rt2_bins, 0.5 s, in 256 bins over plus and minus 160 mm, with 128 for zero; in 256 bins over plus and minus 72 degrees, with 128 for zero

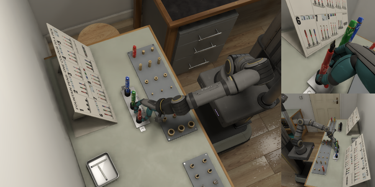R 560 46 926, 48 13 -87, 26 -97 0, 35, tips 12 15 105, 18 63 105, 3 63 105. Base. Camera 776 476 2148, -19 -39 -90, -92 38 3

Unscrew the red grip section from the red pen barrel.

0 127 129 128 128 128 128 198 128 135 128 128 120 128 128 121 128 128 128 128
